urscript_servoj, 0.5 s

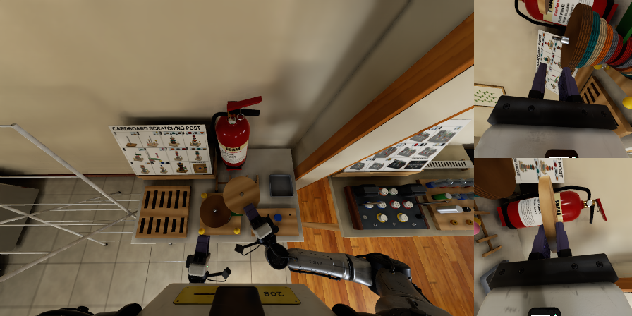R joints 2 40 -80 127 -81 -52 2, 253 -45 289, 86 50 -5, 5 1 100, 14. L joints -42 30 -50 118 -119 -57 23, 146 124 251, 100 -9 0, 0 -1 -100, 24. Torso joints 539. Base. Head 0 69. Camera 216 0 914, 36 0 -93, 0 -100 0
servoj([0.0330, 0.7011, -1.4026, 2.2152, -1.4057, -0.9040, 0.0318]) # right
rq_move(218) # right
servoj([-0.7264, 0.5266, -0.8677, 2.0652, -2.0782, -0.9955, 0.4035]) # left
rq_move(189) # left
set_torso([0.539])
set_base([0.000, 0.000, 0.0000])
set_head([0.0014, 1.2014])

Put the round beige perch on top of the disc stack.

servoj([0.0337, 0.5573, -1.4969, 2.1643, -1.4791, -0.8458, -0.0402]) # right
rq_move(234) # right
servoj([-0.7256, 0.5271, -0.8674, 2.0638, -2.0781, -0.9957, 0.4049]) # left
set_base([0.000, 0.000, 0.0002])
